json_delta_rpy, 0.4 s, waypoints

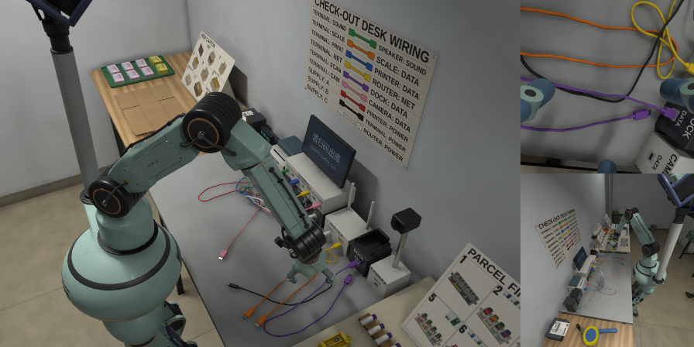R 409 -304 125, 30 26 -92, 95 -7 30, 94, tips 0 -55 146, 48 28 146, -47 27 147. Base. Camera -78 -919 1112, 36 68 -63, 88 -47 0

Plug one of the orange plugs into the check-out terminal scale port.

{"arm": {"position": {"x": -56.8, "y": -5.6, "z": -12.8}, "rotation": {"roll": -8.9, "pitch": 1.4, "yaw": 23.2}, "thumb": {"thumb_x": 0.0, "thumb_y": -0.1, "thumb_z": -0.1}, "index": {"index_x": -0.7, "index_y": -0.4, "index_z": 0.4}, "middle": {"middle_x": -0.4, "middle_y": 0.1, "middle_z": 0.0}}}
